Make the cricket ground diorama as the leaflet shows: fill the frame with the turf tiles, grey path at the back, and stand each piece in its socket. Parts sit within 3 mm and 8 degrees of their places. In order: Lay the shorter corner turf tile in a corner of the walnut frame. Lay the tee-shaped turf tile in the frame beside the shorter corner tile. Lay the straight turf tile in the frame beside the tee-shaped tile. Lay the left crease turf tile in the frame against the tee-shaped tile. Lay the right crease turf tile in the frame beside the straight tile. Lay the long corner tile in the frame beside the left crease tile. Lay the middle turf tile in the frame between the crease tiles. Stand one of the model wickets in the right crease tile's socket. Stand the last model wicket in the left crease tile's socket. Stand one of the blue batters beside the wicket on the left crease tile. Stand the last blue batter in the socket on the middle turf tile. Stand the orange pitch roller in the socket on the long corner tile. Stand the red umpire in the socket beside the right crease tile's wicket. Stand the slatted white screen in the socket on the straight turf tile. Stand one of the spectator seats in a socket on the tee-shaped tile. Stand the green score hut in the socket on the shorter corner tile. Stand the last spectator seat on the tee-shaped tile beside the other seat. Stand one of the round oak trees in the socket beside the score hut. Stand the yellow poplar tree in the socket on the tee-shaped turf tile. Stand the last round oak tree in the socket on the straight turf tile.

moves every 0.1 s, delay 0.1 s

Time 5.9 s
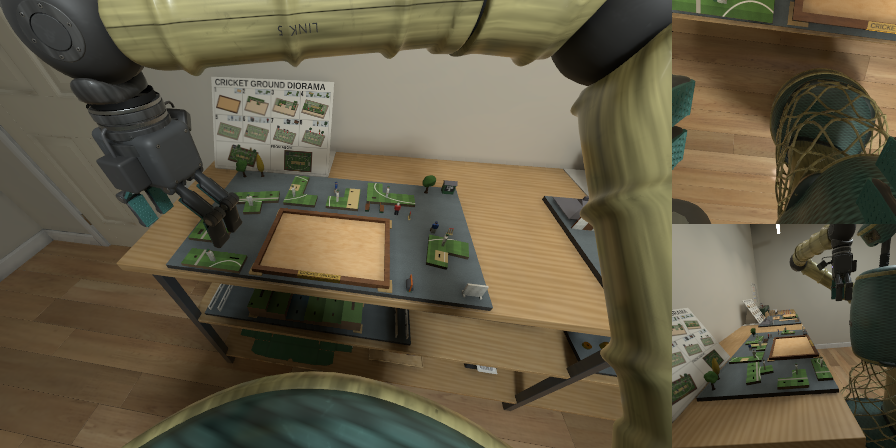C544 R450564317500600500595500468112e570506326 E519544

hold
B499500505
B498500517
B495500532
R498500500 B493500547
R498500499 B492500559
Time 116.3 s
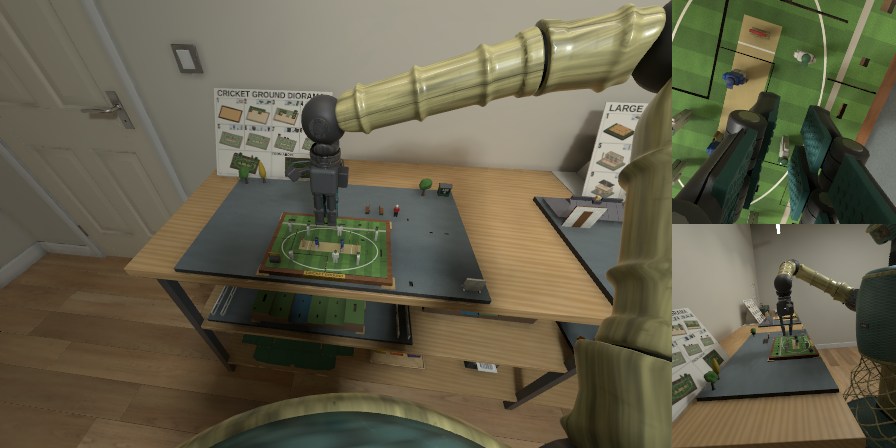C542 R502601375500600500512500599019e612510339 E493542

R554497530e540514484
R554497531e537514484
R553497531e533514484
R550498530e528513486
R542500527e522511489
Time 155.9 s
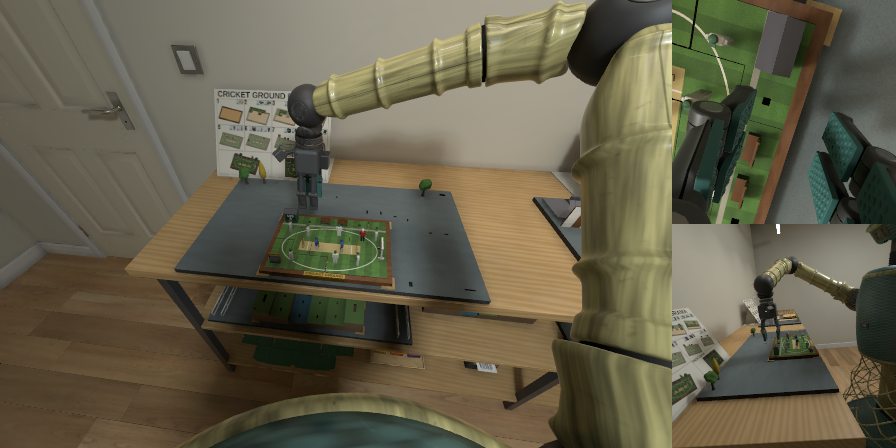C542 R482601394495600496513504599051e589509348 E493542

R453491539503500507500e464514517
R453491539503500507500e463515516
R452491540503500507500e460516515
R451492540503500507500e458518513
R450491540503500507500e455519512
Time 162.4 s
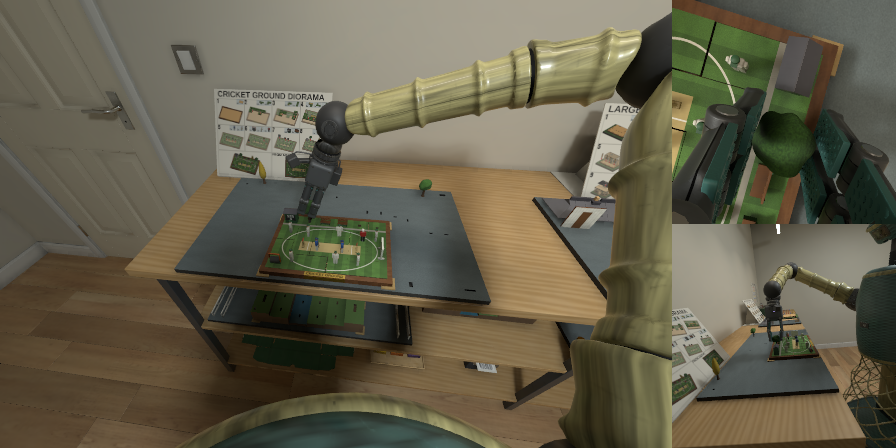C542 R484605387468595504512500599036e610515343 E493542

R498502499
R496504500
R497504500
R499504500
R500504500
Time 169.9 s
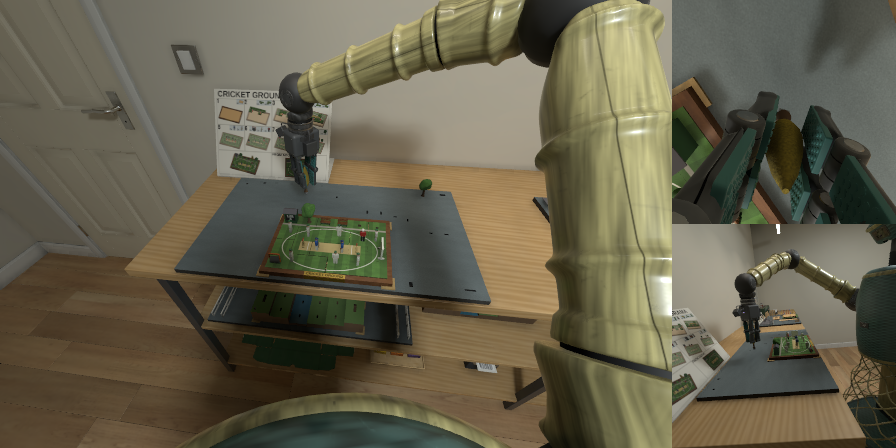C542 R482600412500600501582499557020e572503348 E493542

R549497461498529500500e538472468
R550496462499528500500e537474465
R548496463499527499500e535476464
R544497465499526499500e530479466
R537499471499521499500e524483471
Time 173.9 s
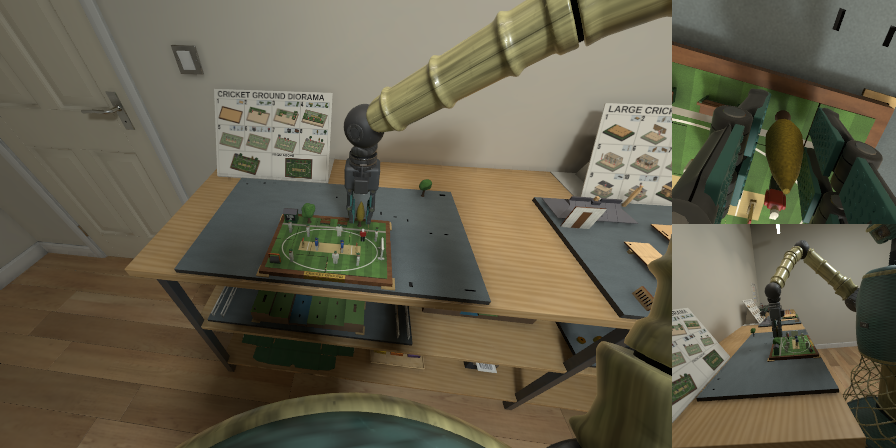C542 R518608383503600498599497488031e597484323 E493542

R500470500e508493488
R502462502e511492485
R509466507501500500500e512494485
R518479513502500500520e514498488
R531492522505500500500e519502491
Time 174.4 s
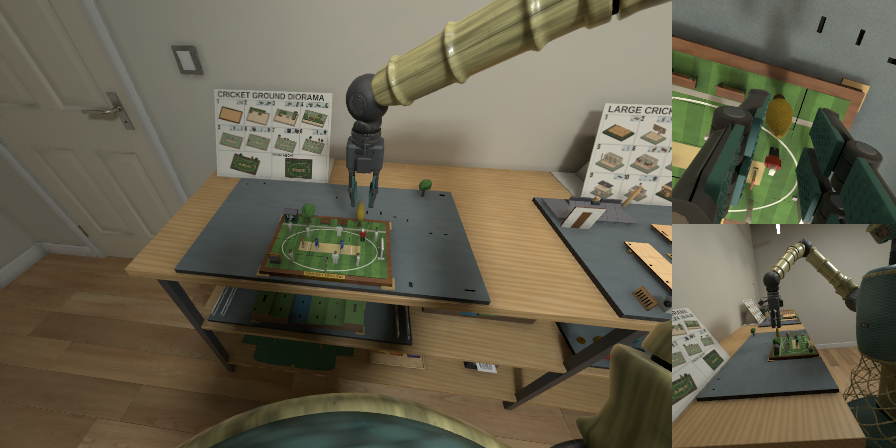C542 R520594385503600499599497488031e601481318 E493542

R542502529507500499500e524506493
R548505534508500499500e526509494
R550505536509500499500e526511494
R551506537509500499500
R551507536509500499500
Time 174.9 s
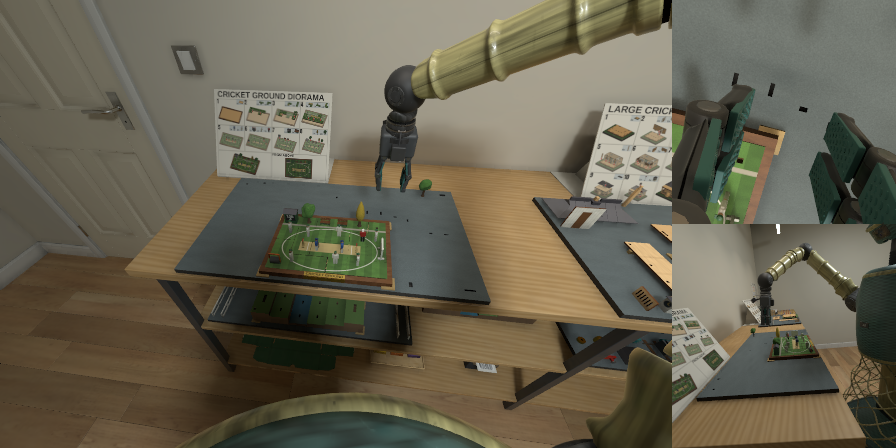C542 R542593400503599511599498487051e614485314 E493542

R550507537510499499500e523513496
R547506536509499499500e522515497
R542504531508500499500e518513498
R534504524507500499500
R521507515505500499500
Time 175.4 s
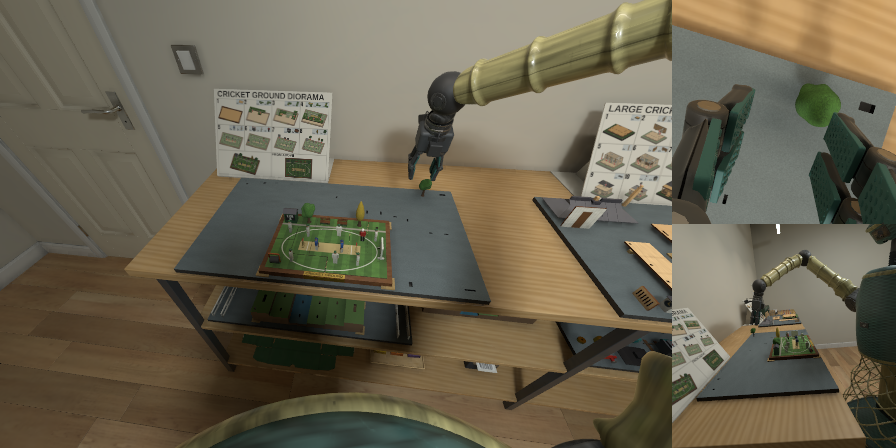C542 R570597420504596527599500488051e627493312 E493542

R511511508
R503510504
R500508501501500500500
hold
hold
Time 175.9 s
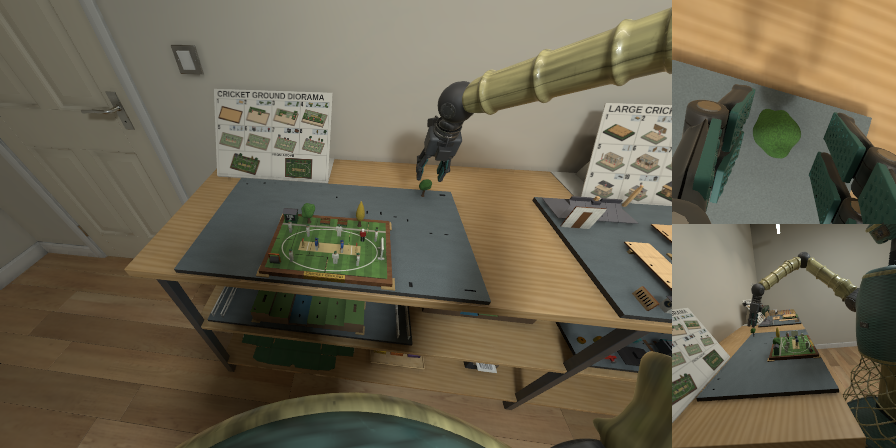C542 R574601424504595530599500488051e628494313 E493542

hold
hold
hold
R499507500
R498515500
R498520500e498506508
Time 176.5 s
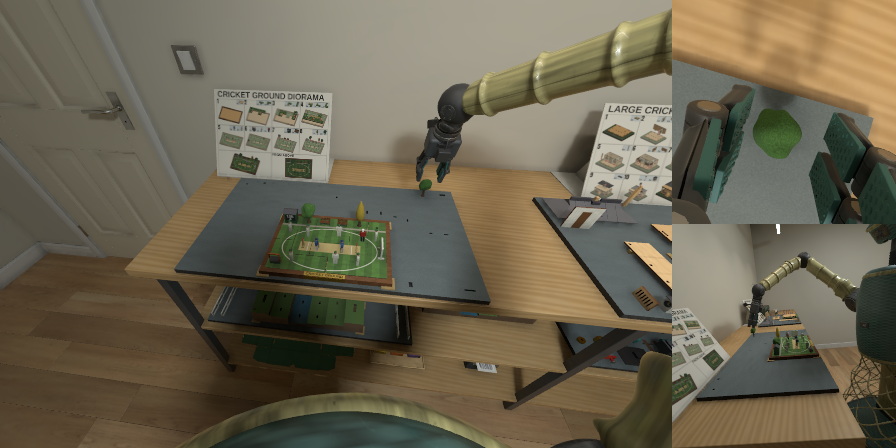C542 R574604424504595530599500488051e627495315 E493542

R499519500e500507508
R500515499e500505506
R500510499500500500460e499503504
R499505500500500500460
R499501500500500500460
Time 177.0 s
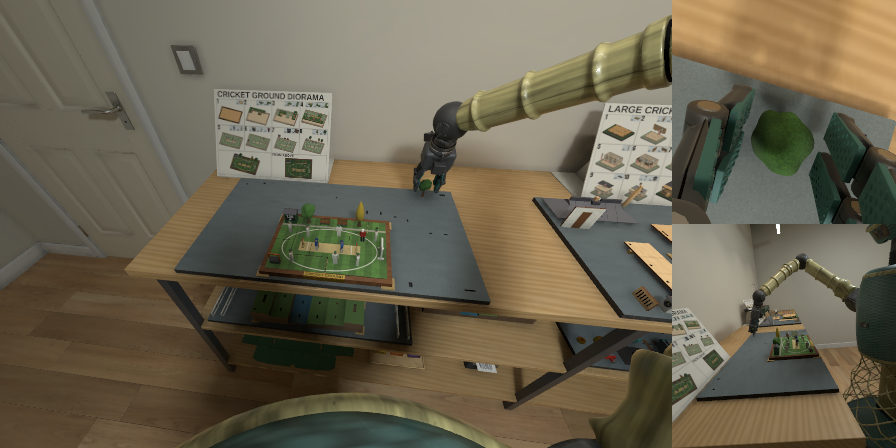C542 R574612424504595530599500488043e626497317 E493542

R500499500500500500463
R500498500
R500493500
R499485499
R495478496500496499500
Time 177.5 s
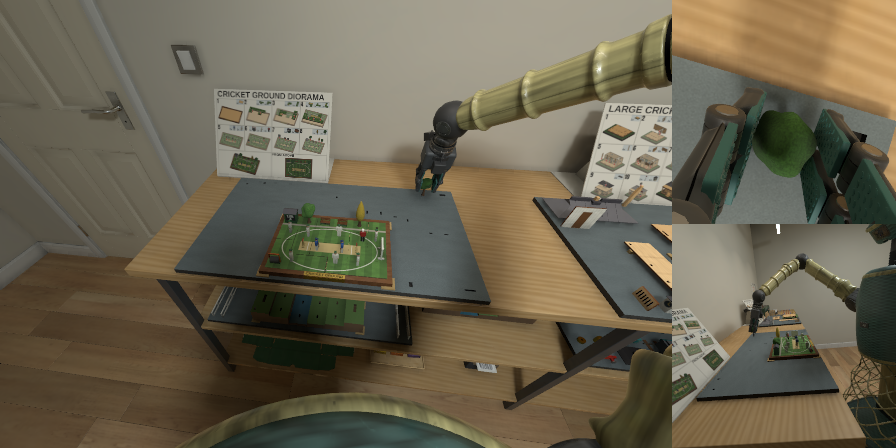C542 R574609424504595530599500488037e627496316 E493542

R490477490498490499500e509498489
R481485480496479499500e517506490
R472493471495469498500e520512492
R465496464495462499500e522516494
R459495460495457500500e522519496
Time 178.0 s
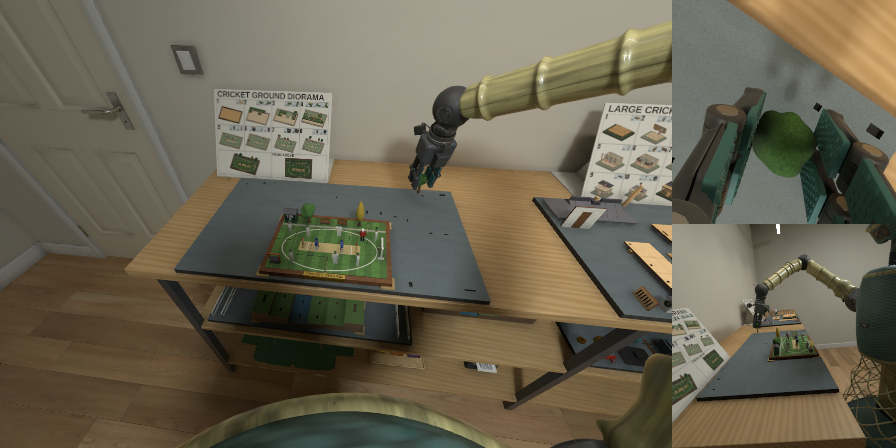C542 R564602414496597525597497524036e632498312 E493542

R457495457496454501500e521521498
R456496455498454502500e519522500
R458497456499455504500e518523502
R461497459501458505500e515522504
R466498466501464506500e511519505
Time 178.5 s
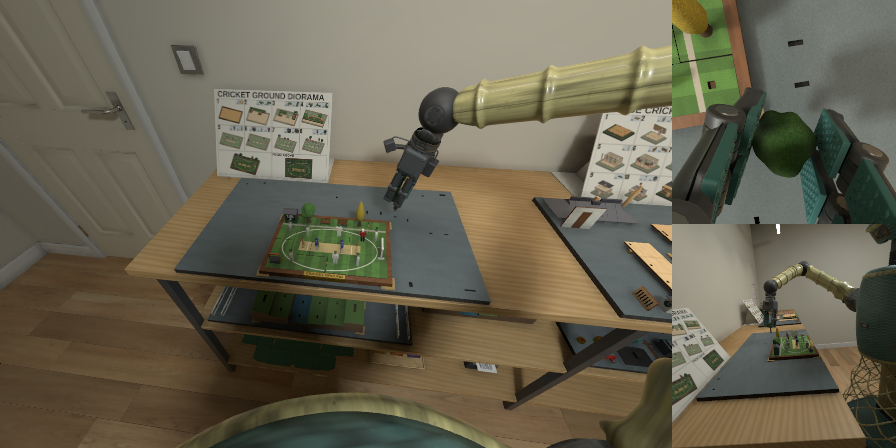C542 R540600389477597510541500591036e643510311 E493542

R472499474501472505500e506516507
R481506483501483503500
R490512491501491502500
R496513496
R499510499
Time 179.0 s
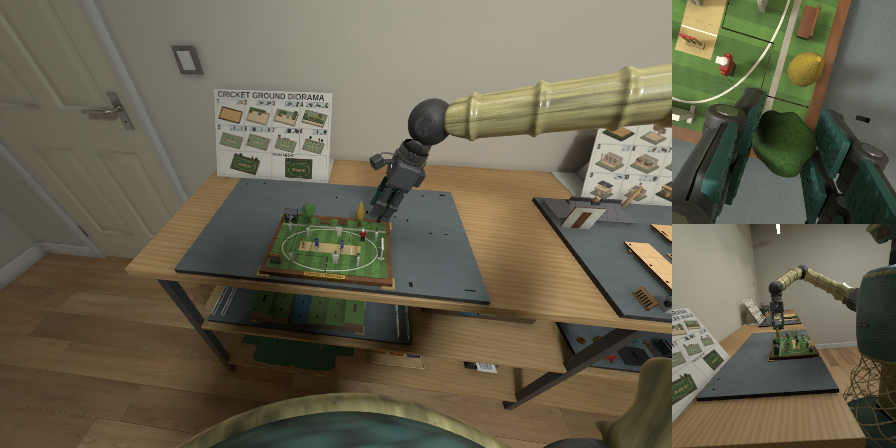C542 R531603381470595504512500599036e645515314 E493542

R499505500
hold
hold
hold
R500501499
R501501499
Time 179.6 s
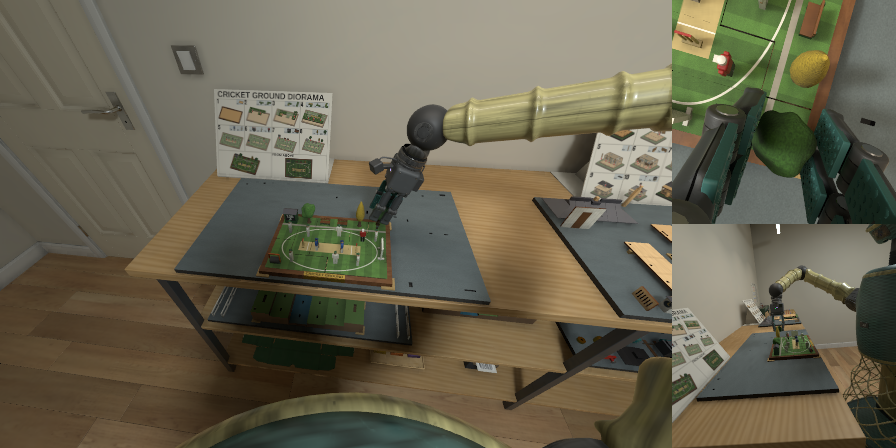C542 R531604381470595504512500599036e645515315 E493542

R501502500
R499504500
R497505500
R498504499
R499505499
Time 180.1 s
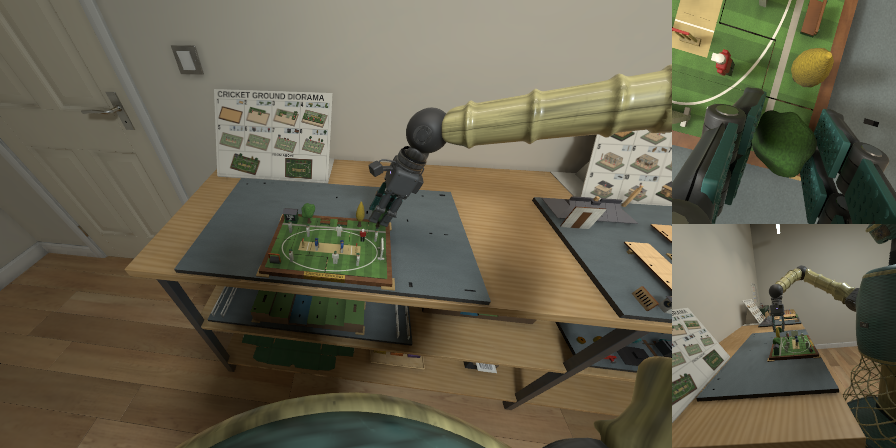C542 R531606381470595504512500599036e644515315 E493542

R500504500
R500503500
R500503500
R500503500
hold
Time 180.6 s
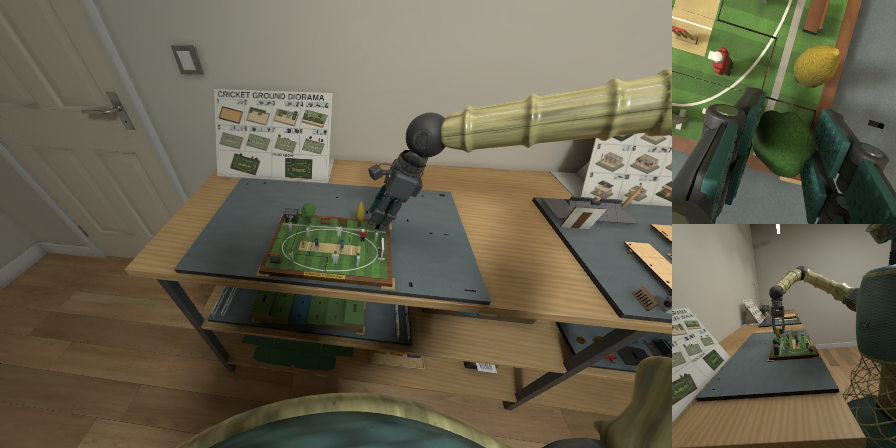C542 R531608381470595504512500599036e644516316 E493542

hold
R500500500500500500500
hold
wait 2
R499500500500500499514
R499500500500500500511
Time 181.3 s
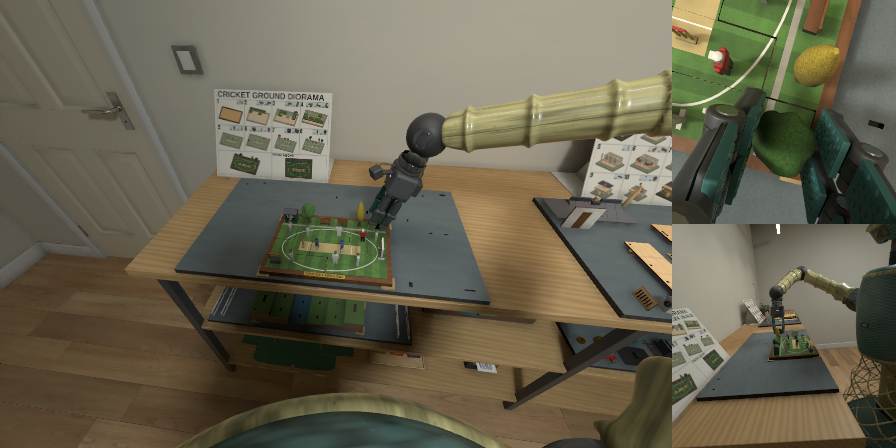C542 R531608381469595504512500599036e644516316 E493542

hold
hold
R500499500
R500494500500500499500
R501487500
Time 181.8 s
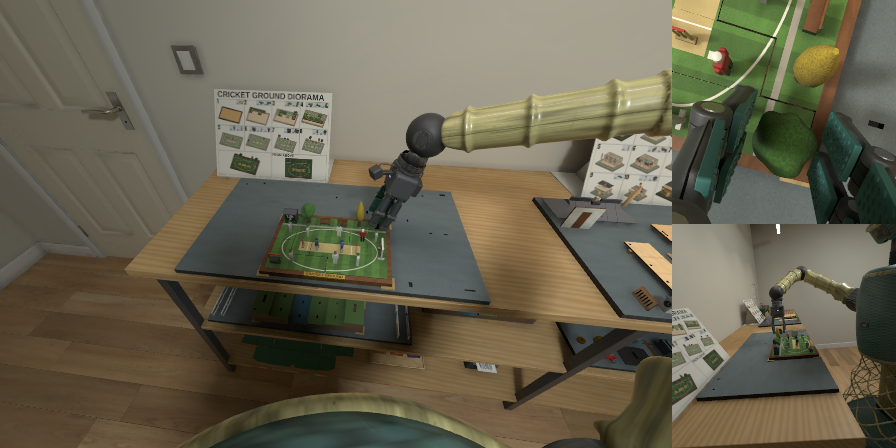C542 R531608381469595504512500599048e644516315 E493542

R500475499500500498500
R500465498499500496525
R499457499499500489500e481471496
R499456499498500482500
R499462500497500482500
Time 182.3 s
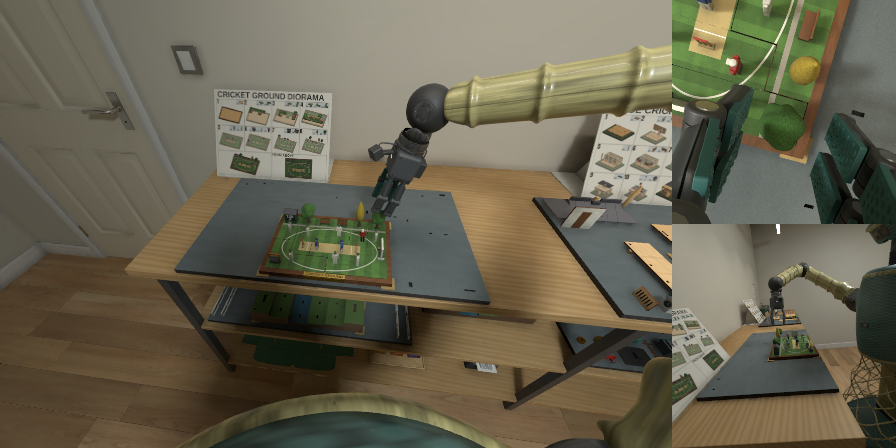C542 R531591380480598503512499599070e637503313 E493542

R500471500498500486500
R502481501499500490500
R501489501499500494500
hold
R499498500
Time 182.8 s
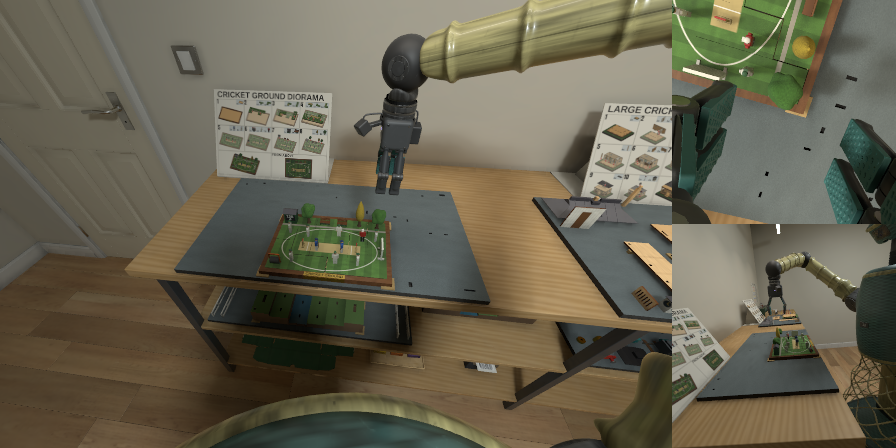C542 R532579381500600500512500599073e627493312 E493542

hold
hold
hold
hold
R500500500
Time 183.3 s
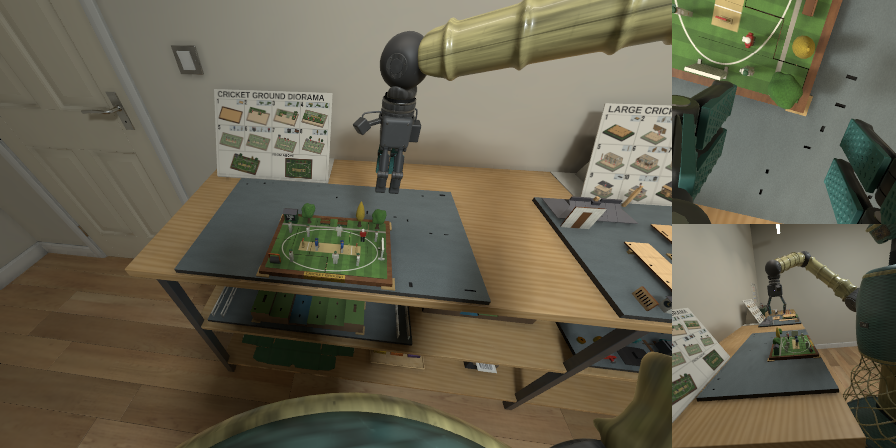C542 R532579381500600500512500599073e627493312 E493542

hold
hold
hold
hold
hold
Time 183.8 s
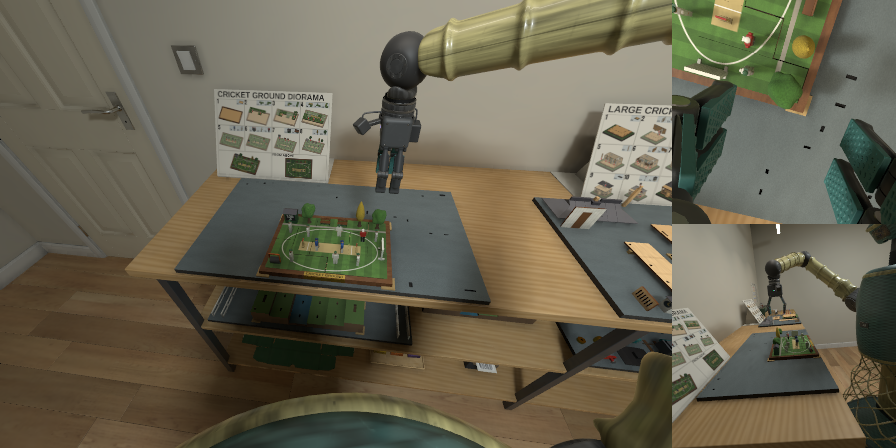C542 R532579381500600500512500599073e627493312 E493542

hold
hold
hold
hold
hold
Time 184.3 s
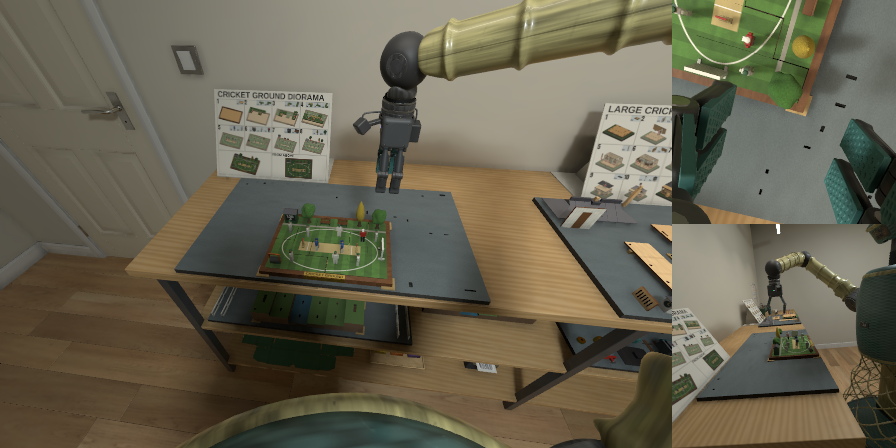C542 R532579381500600500512500599073e627493312 E493542

done
